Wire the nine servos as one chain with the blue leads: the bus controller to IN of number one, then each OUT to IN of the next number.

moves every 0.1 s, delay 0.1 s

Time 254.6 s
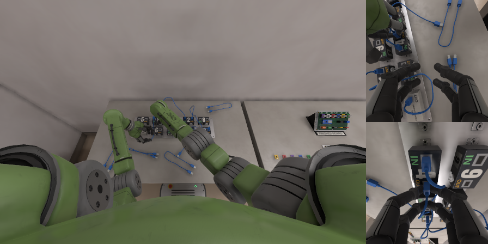C561 R490689342538592499500500600006t519489646i518511645m482505645r482496645e512608285 L445676322544590500472514405027t519521646i518479646m482479646r482521646e445624250 E500560

hold
R501498499t500527484i500462475m500466475r500534474
Rt500513493i500479489m500484490r500516489
Rt500496500i500501499m500507500r500492500
Rt499490501i500509501m500516502r500483502
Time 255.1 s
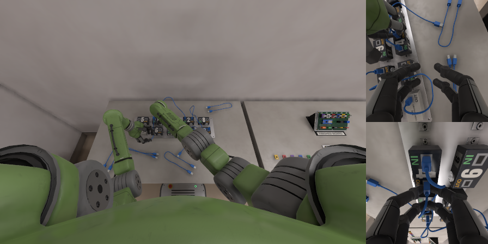C561 R490689342539592500500500600007t519489646i518512646m482506645r482495645e512608285 L445675321544590500473514405027t519521646i518479646m482479646r482521646e445624249 E500560

Rt499489501i500511501
Ri500511501m500511502
Rt500498500i500508501
hold
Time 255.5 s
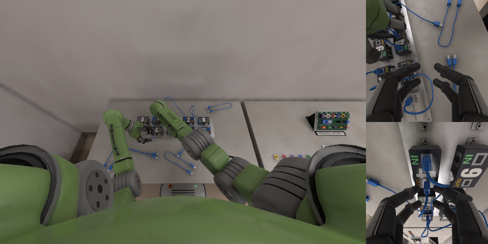C561 R490688342539592500500500600028t518478647i518522646m482520647r482480647e512608285 L445675322544590500473514405027t519521646i518479646m482479646r482521646e445624250 E500560

R499496498t500496500i500509500m500506500r500494500
R494489495t500490500i500514499m500511500r500489500
R490480493t500485500i500521499m500516500r500484500
R488472493t500483500i500524498m500518500r500482500e495492496
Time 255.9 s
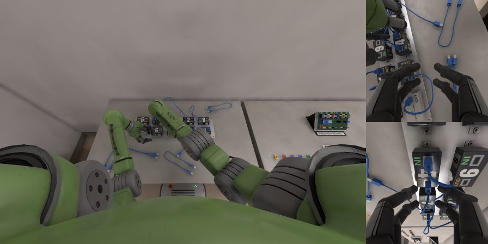C561 R488685341538592500500500600045t518472647i518532646m482527647r482472647e512607284 L445675322544590500473514405027t519521646i518479646m482479646r482521646e445624249 E500560

R489468494t500483500i500526497m500518500r500482500
R491466497i500520497
R493464499
R495464500i500505499
